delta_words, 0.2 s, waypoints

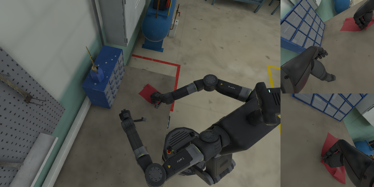R 157 1153 547, -1 100 -1, -69 0 73, 0, tips 14 38 125, 19 50 126, 5 50 126, -13 47 122, -27 49 109. L -48 1051 354, 1 100 -1, 27 -1 -96, 80, tips 15 1 125, 21 -94 125, 4 -95 125, -13 -95 122, -27 -94 107. Camera 1169, 3 88 48, 100 -4 0

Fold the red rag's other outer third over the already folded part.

R right 3 up 7 away 4 tipnear 5 tipleft 4t504522491i500487495m500494497r500500500l500500500 L right 0 close 1t500500500i500500500m500500500r500500500l500499499
